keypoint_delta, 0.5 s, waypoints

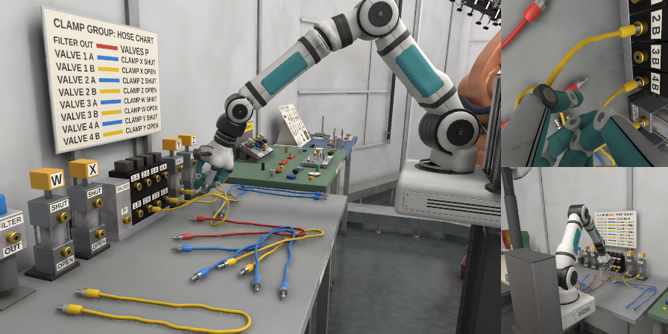R -132 293 1022, -40 91 9, -7 -13 99, 23, tips 0 -16 146, -20 7 93, 16 21 146, -9 13 146, 12 4 124. Base. Camera 393, 0 22 98, 100 -1 0

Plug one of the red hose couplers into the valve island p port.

R518543502501500495501499504t500500500i500500501m500500500r500500501l500500500 B500500500
